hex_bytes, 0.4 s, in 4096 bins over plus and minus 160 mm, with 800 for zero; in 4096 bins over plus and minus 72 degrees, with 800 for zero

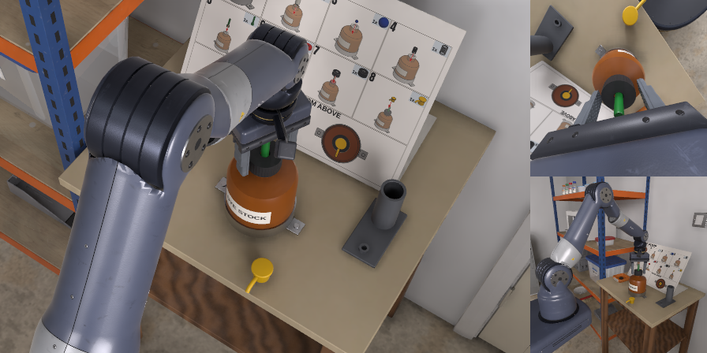R 59 1024 687, 0 100 0, -87 0 -50, 64. Camera 1910, 5 84 54, 100 -6 0

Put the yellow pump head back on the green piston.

8027FB6988137FD68E6B4
